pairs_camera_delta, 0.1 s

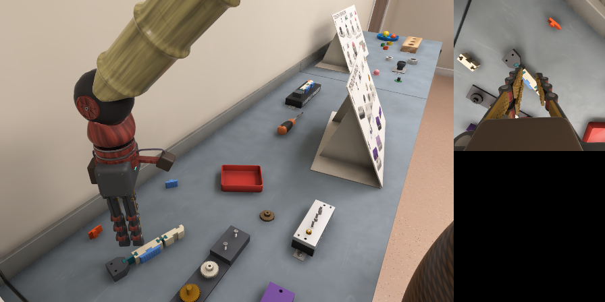R -184 154 597, -2 84 54, -7 -54 84, 26. Camera 537, 2 -83 -56

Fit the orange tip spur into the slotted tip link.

position x=-17 y=-6 z=+4 rotation rx=-1.4 ry=+20.1 rz=+14.0
